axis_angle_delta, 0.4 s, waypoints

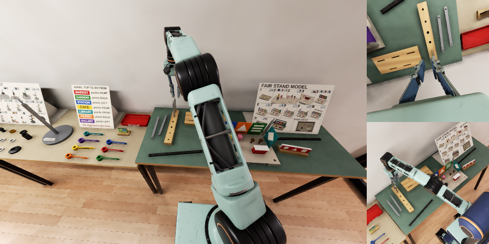R 618 223 221, 0 -1 -100, 4 100 -1, 21. Base. Camera 1 141 618, 70 4 -72, 6 -100 0

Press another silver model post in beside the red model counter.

position: 1.1 2.0 -2.1; rotation: 0.20 -0.20 0.96 2.0
base: 0.0 0.0 0.0
